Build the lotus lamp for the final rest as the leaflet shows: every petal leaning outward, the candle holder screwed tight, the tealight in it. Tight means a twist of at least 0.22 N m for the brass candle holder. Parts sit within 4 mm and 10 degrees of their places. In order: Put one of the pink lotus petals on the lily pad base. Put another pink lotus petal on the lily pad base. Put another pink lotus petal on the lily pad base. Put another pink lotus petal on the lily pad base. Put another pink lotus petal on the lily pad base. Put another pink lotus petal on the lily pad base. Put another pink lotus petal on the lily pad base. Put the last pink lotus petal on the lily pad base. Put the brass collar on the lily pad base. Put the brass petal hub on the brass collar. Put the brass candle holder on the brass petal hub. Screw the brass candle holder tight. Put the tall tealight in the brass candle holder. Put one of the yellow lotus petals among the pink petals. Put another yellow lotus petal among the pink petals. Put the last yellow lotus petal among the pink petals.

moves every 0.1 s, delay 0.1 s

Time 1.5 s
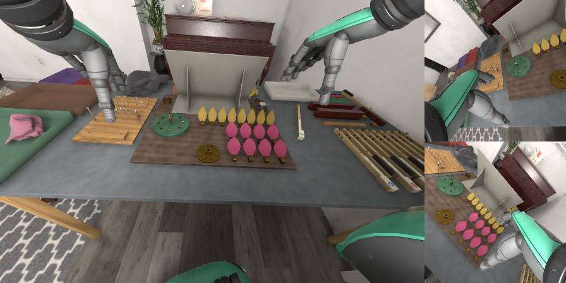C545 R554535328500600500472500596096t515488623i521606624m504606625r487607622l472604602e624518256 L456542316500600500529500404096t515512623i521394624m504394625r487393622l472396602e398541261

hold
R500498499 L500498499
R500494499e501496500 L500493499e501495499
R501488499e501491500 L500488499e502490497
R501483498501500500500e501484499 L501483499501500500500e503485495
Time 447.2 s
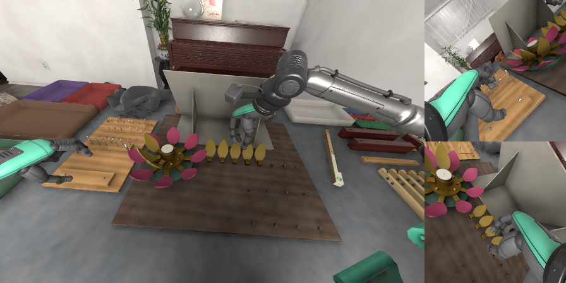C545 R530579328507597478470523592024t515527624i524566625m507566625r490540566l479539560e613541284 L414589309516591539466542416058t515490624i524416625m506417626r490459566l479461560e378540189

R523502509500518499500
R529504515500516500500
R535506521500513500500
R536508522500511500500
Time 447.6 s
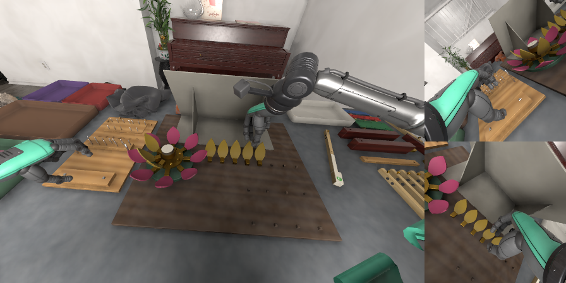C545 R541580333501597477494523597024t515527624i524566625m507566625r490540566l479539560e617540279 L414589309516591539466542416058t515490624i524416625m506417626r490459566l479461560e378540190

R532510520500509500500
R520512515500505499500
R508512509
R501507504
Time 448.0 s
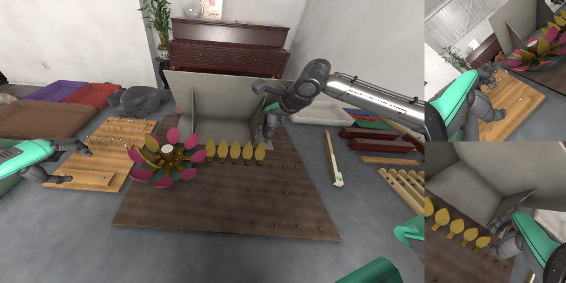C545 R552584340499597476504524597024t515527624i524566625m507566625r490540566l479539560e619540275 L414588309516591539466542416058t515490624i524416625m506417626r490459566l479461560e378540190

hold
hold
R500500499
hold
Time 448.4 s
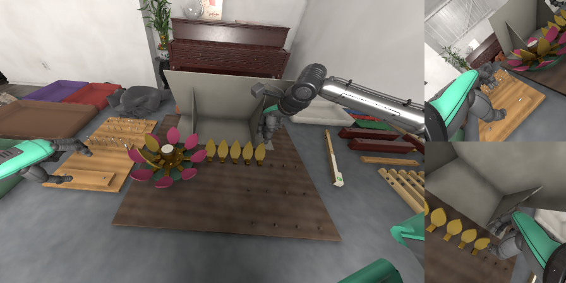C545 R552586341499597476504524597024t515527624i524566625m507566625r490540566l479539560e619540276 L414589309516591539466542416058t515490624i524416625m506417626r490459566l479461560e378540190

hold
R500504499
R500508499499501500500
R500513498497501500500
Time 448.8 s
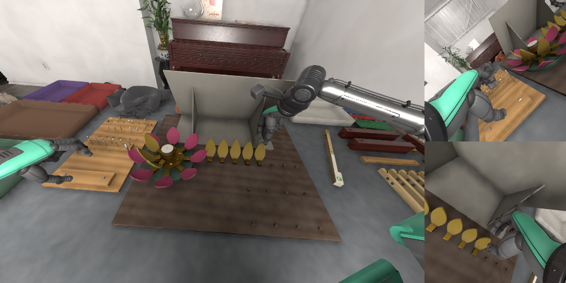C545 R552587341499597476504524597024t515527624i524566625m507566625r490540566l479539560e619540275 L414589309516591539466542416058t515490624i524416625m506417626r490459566l479461560e378540190

R500517498495500501500
R500518497492500501500
R500517496490500500500
R500515496490500500500
